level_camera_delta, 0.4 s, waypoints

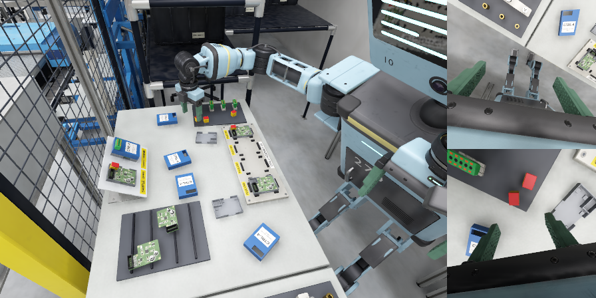R -110 560 768, 2 100 1, 75 -1 -66, 73. L 292 327 186, 0 100 0, -49 0 87, 110. Base. Camera 624, 2 70 71, 100 -3 0

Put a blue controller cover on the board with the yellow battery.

R410517524500556502500 L500500500500500500500 B500500500
